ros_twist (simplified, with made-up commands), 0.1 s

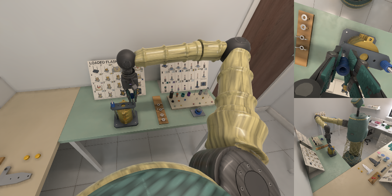R 571 -244 986, 0 -3 -100, 43 90 -2, 17. Base. Head -33 44. Camera 119 -46 1450, 60 -40 -70, -55 -83 0

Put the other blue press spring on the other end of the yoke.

twist: {linear: {x: -0.001, y: 0.009, z: -0.031}, angular: {x: -0.04, y: -0.07, z: 0.00}}
gripper: {position: 0.000}
cmd_vel: {linear: {x: 0.000, y: 0.000}, angular: {z: 0.00}}
head: {pan: 0.00, tilt: 0.00}
